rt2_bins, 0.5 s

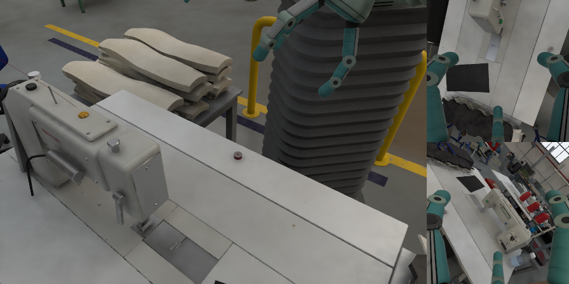R 427 -104 419, 21 97 -16, 96 -17 22, 142, tips 0 -82 147, 71 41 147, -71 41 147. L 347 446 415, 53 -1 -85, -3 -100 -1, 125, tips 0 71 147, 61 -35 147, -61 -35 147. Camera 510 860 623, -8 -75 -65, -99 12 -2

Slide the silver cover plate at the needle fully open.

0 128 128 128 128 128 128 0 128 128 128 128 128 128 128 128 128 181 136 62 57 158 120 89 128 119 128 115 135 128 141 135 128
